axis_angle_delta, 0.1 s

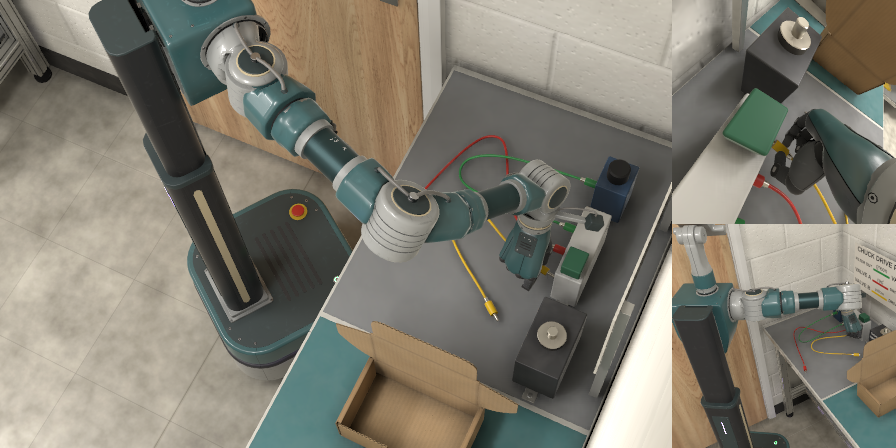R 390 -540 44, 27 9 -96, -80 -53 -27, 3, tips 21 33 107, 18 57 108, 6 45 63, -10 43 56, -22 42 51. Base. Camera -145 -1154 1845, 13 44 -89, 88 -46 -10

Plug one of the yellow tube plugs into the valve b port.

position: 0.3 -0.4 0.0; rotation: -0.69 -0.68 0.25 0.1; gripper: 0.0; thumb: 0.1 1.2 -0.6; index: 0.2 -1.1 -0.7; middle: 0.0 -0.1 0.0; ring: 0.0 0.0 0.0; little: 0.0 0.0 0.0
base: 0.0 0.0 0.0
